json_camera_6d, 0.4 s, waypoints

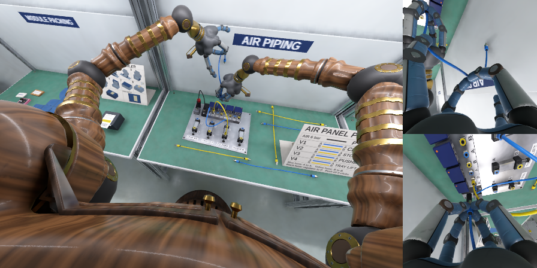R 129 -250 897, -37 28 88, -91 9 -41, 9, tips 0 -14 178, 15 0 178, 1 15 178, -14 -1 178. L 106 -437 741, 63 1 77, -72 -35 59, 0, tips 0 7 164, 115 0 177, 0 -10 164, -116 0 177. Base. Camera 870, 0 -50 -86
{"right": {"position": [0.129, -0.250, 0.897], "rotation": [0.194, 0.956, -0.220, -0.907, 0.089, -0.413], "gripper": 0.009, "thumb": [0.000, -0.014, 0.178], "index": [0.015, 0.000, 0.178], "middle": [0.001, 0.015, 0.178], "ring": [-0.014, -0.001, 0.178]}, "left": {"position": [0.106, -0.437, 0.741], "rotation": [-0.277, 0.935, 0.221, -0.722, -0.355, 0.595], "gripper": 0.000, "thumb": [0.000, 0.007, 0.164], "index": [0.115, 0.000, 0.177], "middle": [0.000, -0.010, 0.164], "ring": [-0.116, 0.000, 0.177]}, "base": [0.000, 0.000, 0.000]}

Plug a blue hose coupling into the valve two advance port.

{"right": {"position": [0.128, -0.224, 0.943], "rotation": [0.145, 0.960, -0.239, -0.939, 0.057, -0.340], "gripper": 0.000, "thumb": [0.000, 0.003, 0.168], "index": [-0.009, -0.003, 0.163], "middle": [-0.001, -0.007, 0.164], "ring": [0.008, 0.001, 0.164]}, "left": {"position": [0.099, -0.406, 0.797], "rotation": [-0.436, 0.822, 0.367, -0.521, -0.563, 0.641], "gripper": 0.000, "thumb": [0.000, -0.011, 0.146], "index": [0.115, 0.000, 0.177], "middle": [0.000, 0.017, 0.138], "ring": [-0.115, 0.000, 0.177]}, "base": [0.000, 0.000, 0.000]}
